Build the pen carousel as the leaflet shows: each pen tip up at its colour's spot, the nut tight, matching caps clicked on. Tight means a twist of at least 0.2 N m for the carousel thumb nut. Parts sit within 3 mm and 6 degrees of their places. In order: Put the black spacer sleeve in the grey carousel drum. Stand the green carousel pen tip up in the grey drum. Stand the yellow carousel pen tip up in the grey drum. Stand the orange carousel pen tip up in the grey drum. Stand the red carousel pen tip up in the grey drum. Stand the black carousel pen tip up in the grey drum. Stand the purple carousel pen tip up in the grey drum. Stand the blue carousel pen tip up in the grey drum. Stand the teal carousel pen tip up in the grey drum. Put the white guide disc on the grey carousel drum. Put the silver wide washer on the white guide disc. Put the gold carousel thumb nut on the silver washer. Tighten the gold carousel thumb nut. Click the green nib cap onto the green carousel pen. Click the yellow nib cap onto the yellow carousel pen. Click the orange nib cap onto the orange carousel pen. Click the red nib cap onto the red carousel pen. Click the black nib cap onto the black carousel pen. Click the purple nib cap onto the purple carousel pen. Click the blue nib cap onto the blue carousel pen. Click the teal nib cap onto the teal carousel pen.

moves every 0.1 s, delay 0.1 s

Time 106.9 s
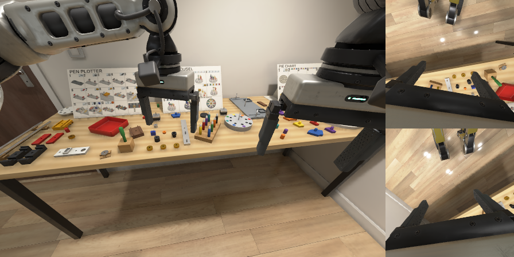C534 R547542287500600500404500528110e609500253 L487545317500600500404500528110e417502304 E516534

hold
R500498500 L500498500
R500492500e500492500 L500492500e500492500
R500483500e500483500 L500483500e500483500
R500476500e500477500 L500476500e500477500
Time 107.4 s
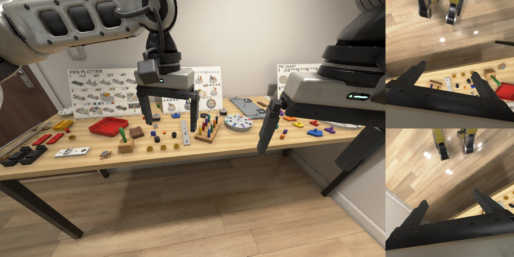C534 R547542287500600500404500528110e609501252 L487545317500600500404500528110e417503304 E516534

R500473500e499476500 L500473500e501476500
R500474500e499476500 L500474500e501477500
R500477500e500477500 L500477500e500478500
R500479500e500478500 L500479500e500478500
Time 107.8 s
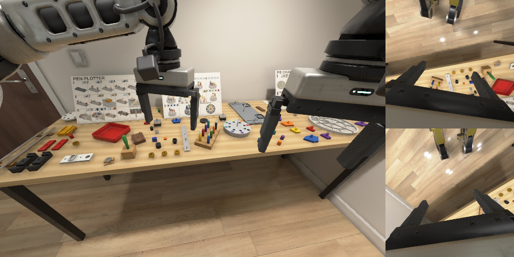C534 R547541288500600500404500528110e608500252 L487544317500600500404500528110e418503304 E516534

R500480500e500479500 L500480500e500478500
R500479500e500479500 L500479500e500479500
R500482500e501480500 L500482500e499480500
R500489500e501485501 L500490500e499485501
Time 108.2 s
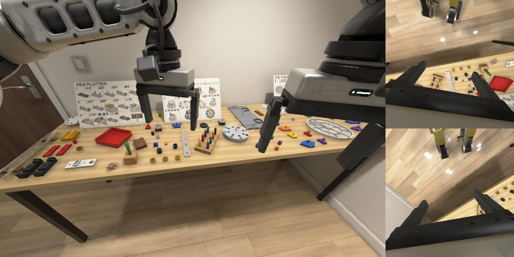C534 R547541288500600500404500528110e608500252 L487544317500600500404500528110e418503304 E516534

hold
L500500500
hold
hold
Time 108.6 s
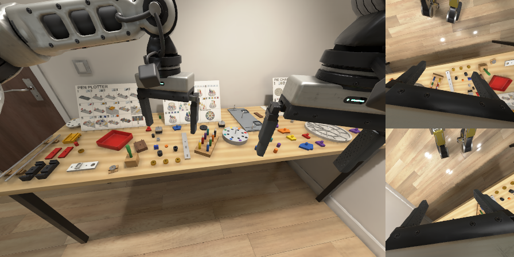C534 R547543288500600500404500528110e609500253 L487546317500600500404500528110e417503304 E516534

hold
R500500500 B503500503
B512500512
B525501526
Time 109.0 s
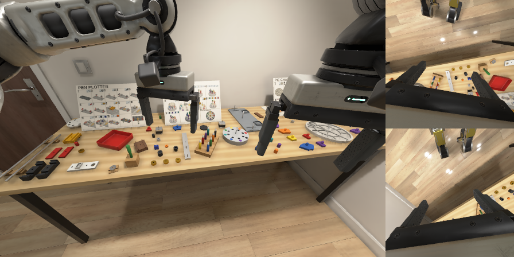C534 R547542288500600500404500528110e609500252 L487546317500600500404500528110e417503304 E516534

B539501539
R499501503 B550502550
L499501501 B557503558
B562504564
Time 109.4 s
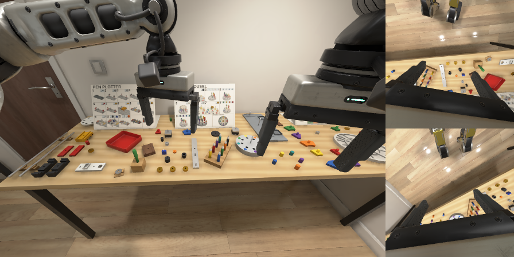C534 R547543288500600500404500528110e608500248 L487546317500600500404500528110e418503303 E516534

B564504566
B564504565
B560503561
B552503554
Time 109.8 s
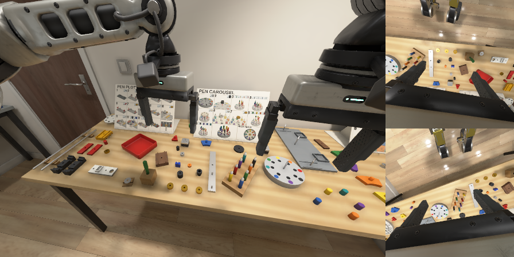C534 R547543288500600500404500528110e609500253 L487546317500600500404500528110e417503304 E516534

B542502545
B531501533
L500499499 B518500519
L501499499
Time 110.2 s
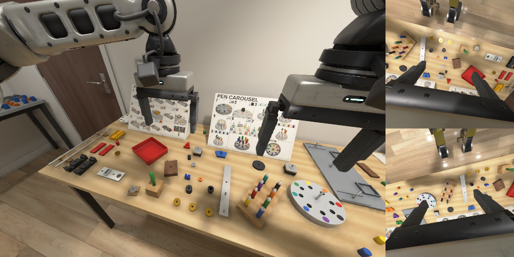C534 R547543288500600499404500528110e609500251 L487546317500600500404500528110e417503303 E516534

L501499498
R500499498
hold
hold
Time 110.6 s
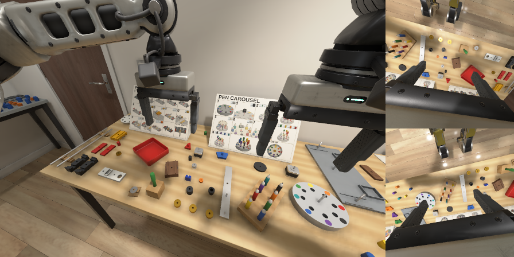C534 R547543288500600500404500528110e609500253 L487546317500600500404500528110e417503304 E516534

hold
hold
E494502
E473510
E442522
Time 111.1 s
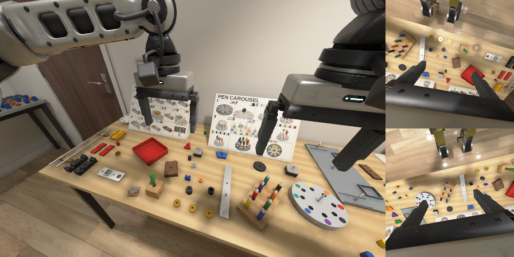C535 R545542289500600500403500525110e608500256 L485546317500600500403500525110e415502302 E515535

E414533
E403537
E414533
E443522
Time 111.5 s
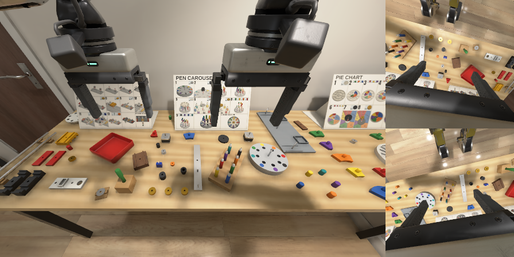C542 R523540300500600500400500494110e593497289 L457543308500600500400500494110e396500272 E496542

hold
hold
hold
hold
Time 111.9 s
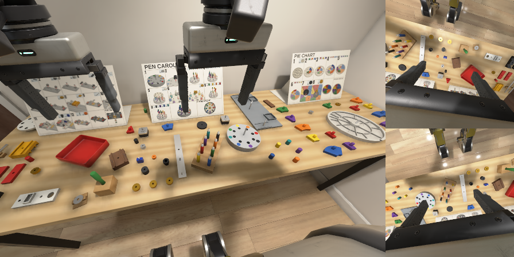C545 R512538303500600500402500479110e584496302 L446541301500600500402500479110e391498257 E488545

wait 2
R492508500500500500460 L494509497
R484517501500500500460 L488518493
R474526502500500500460 L480528490
R468531503500500500460 L476535488
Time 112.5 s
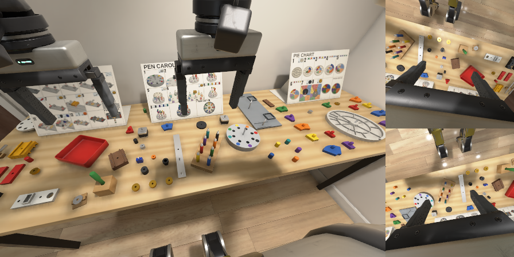C545 R509542304500600500402500479080e580496304 L444545300500600500402500479110e388501255 E488545

R465536503 L474539486
R463537503e464511513 L473540485
R463537502e463510510 L473540485
R463537502 L473540485
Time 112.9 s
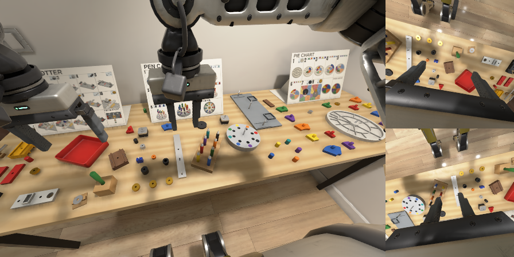C545 R495556305501600499402501479040e567501310 L433561294500600500402500479110e380511246 E488545

R463537503 L473540485e487519470
R463537503 L473540485
R463537503 L475537486
R463537503 L478533488
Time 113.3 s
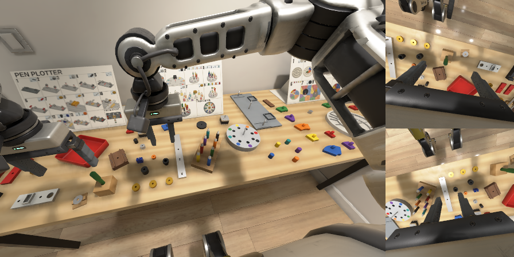C545 R479572306501600500402501479040e550507313 L421578288500600500402500479110e374520233 E488545

R463537503 L484523492
R464538503 L489514495
R466539503 L495507497
R470540503
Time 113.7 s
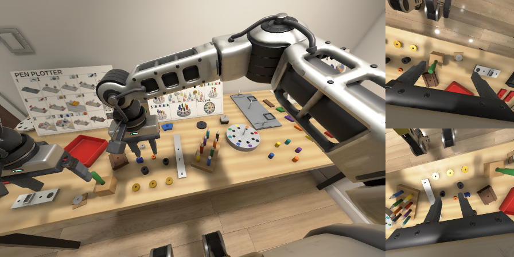C545 R464588307501600500402501479040e534518313 L414589284500600500402500479110e373525226 E488545

R481542502 L500500500
R492541502
R499531501
R500520501
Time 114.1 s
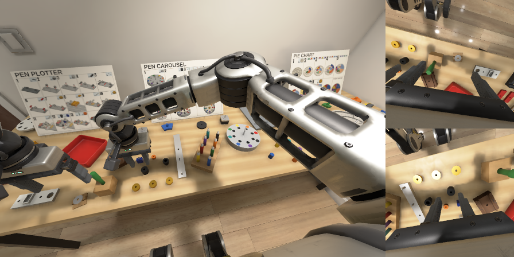C545 R455606307501600500402501479040e524529310 L414590284500600500402500479110e373526225 E488545

R500509501
hold
hold
hold
hold
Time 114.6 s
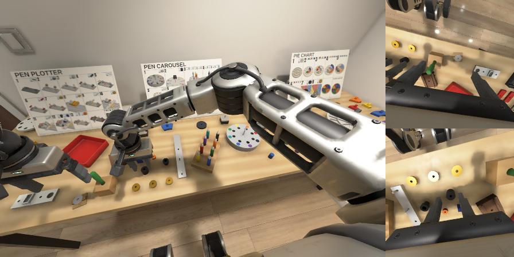C545 R455611308500600500402500479040e523532310 L414589284500600500402500479110e372526225 E488545

R499507503
R498514505
R498519503
R499519501
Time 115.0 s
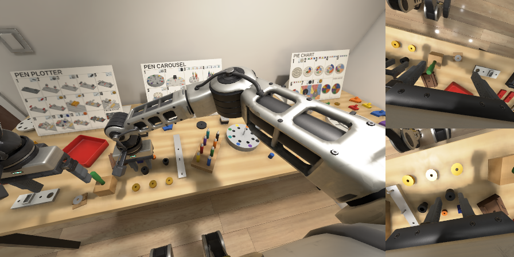C545 R454616309500600500402500479040e522535309 L414589284500600500402500479110e373526225 E488545

R500516500
R500511500
R500506500
hold
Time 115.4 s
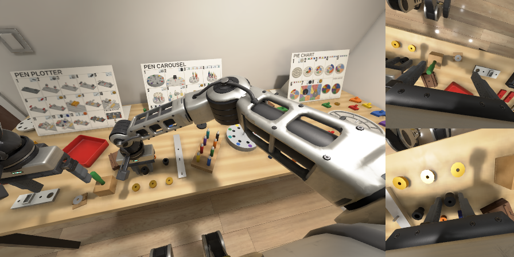C545 R454621309500600500402500479040e521538308 L414589284500600500402500479110e372526225 E488545

hold
R500500500500500500460
hold
hold
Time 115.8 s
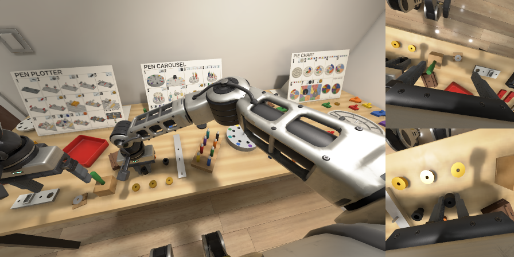C545 R454621309500600500402500479025e521539308 L414589284500600500402500479110e372526225 E488545

hold
R500498500
R500488500
R500476501
R500463501
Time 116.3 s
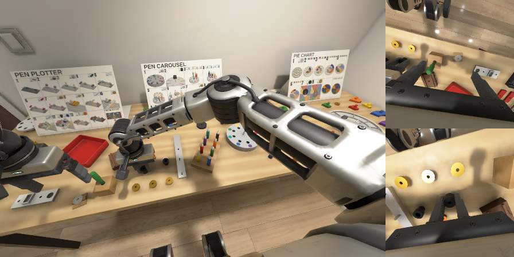C545 R454618309500600500402500479025e521538308 L414589284500600500402500479110e373526225 E488545

R501454500e506470504 Le500501500
R508451502
R517455507
R531472513500501500500
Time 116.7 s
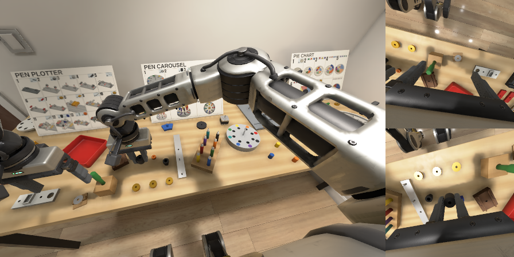C545 R458597310500600500402500479025e528524311 L414590284500600500402500479110e373526225 E488545

R542488518
R549497520500501500500
R550499521500501499500
R550500520499502499500
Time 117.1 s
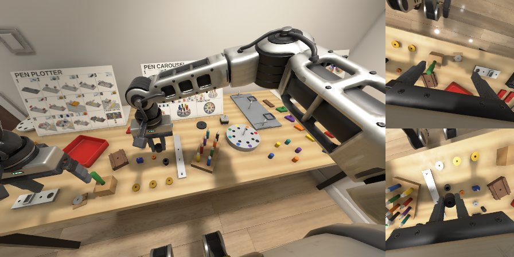C545 R474593317499600501402499481025e542520315 L414590284500600500402500479110e372526225 E488545

R550500520e546496501
R550500521500501500500e544496498
R549500521500501500500e544497495
R549499521500502499500
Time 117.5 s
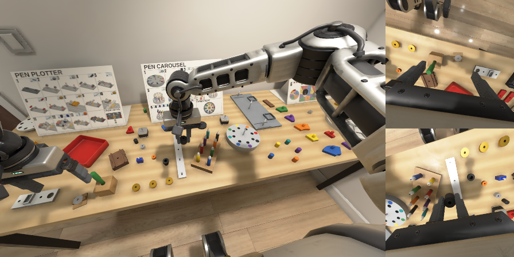C545 R496593326500600500402500482025e562519316 L414590284500600500402500479110e372526225 E488545

R550499520
R550500520500501499500
R550500521500501500500
R549499521500502500500
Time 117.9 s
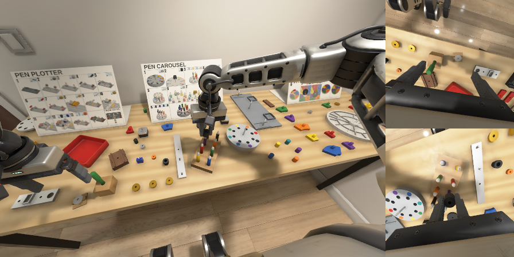C545 R517593335500600500401500484025e580519312 L414590284500600500402500479110e372526225 E488545

R549499521
R549500520e528500484
R550500520500501499500
R550499521500502500500
